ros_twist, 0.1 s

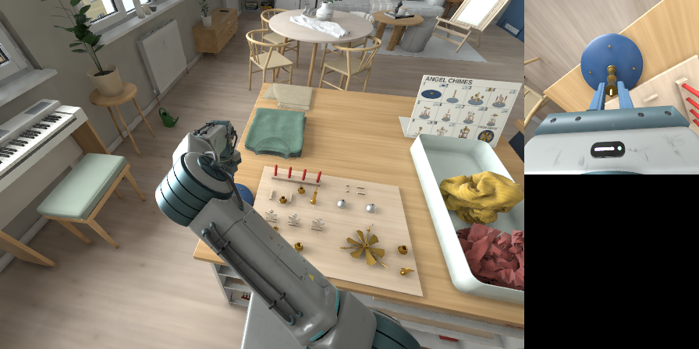R 529 383 124, -1 0 -100, 86 -51 0, 21. Base. Head 10 48. Camera 1 164 783, 66 12 -74, 17 -99 0

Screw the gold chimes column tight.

twist: {linear: {x: 0.000, y: 0.000, z: 0.000}, angular: {x: 0.00, y: 0.00, z: 0.00}}
gripper: {position: 0.036}
cmd_vel: {linear: {x: 0.000, y: 0.000}, angular: {z: 0.00}}
head: {pan: 0.00, tilt: 0.00}
